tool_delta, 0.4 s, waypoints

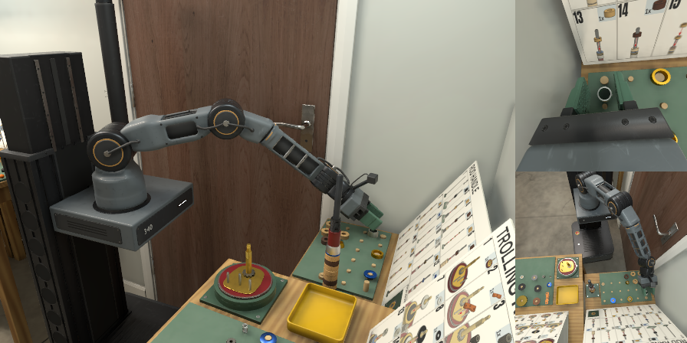R 347 515 932, 77 56 -30, -36 0 -93, 40. Base. Camera 567, 0 37 93, 100 -1 0

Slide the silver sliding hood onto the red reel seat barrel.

R478501514500500500499 B500500500
